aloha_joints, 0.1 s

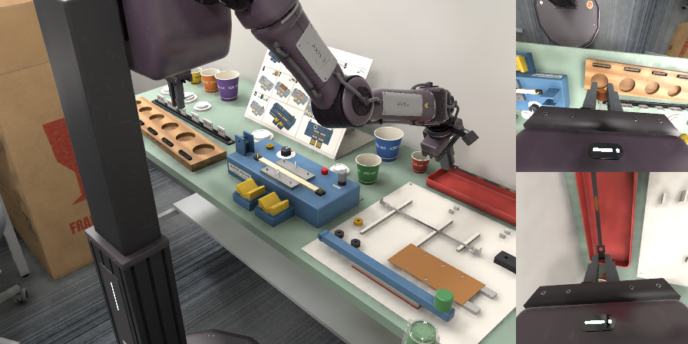R joints 27 16 -9 48 -21 -46 -62, 645 -313 64, 42 -3 -91, -91 5 -42, 11. L joints 53 84 -91 133 -62 -28 129, 249 294 191, 0 0 -100, 5 100 0, 17. Torso joints 948. Base. Camera -479 -870 779, 56 65 -52, 73 -68 -6
[0.918, 1.471, -1.590, 2.320, -1.084, -0.483, 2.243, 0.15, 0.472, 0.280, -0.164, 0.846, -0.375, -0.806, -1.088, 0.10, 0.948, 0.000, 0.000, 0.000]

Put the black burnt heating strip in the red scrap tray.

[0.918, 1.472, -1.591, 2.321, -1.083, -0.483, 2.243, 0.00, 0.503, 0.269, -0.186, 0.768, -0.345, -0.759, -1.107, 0.00, 0.948, 0.000, 0.000, 0.000]
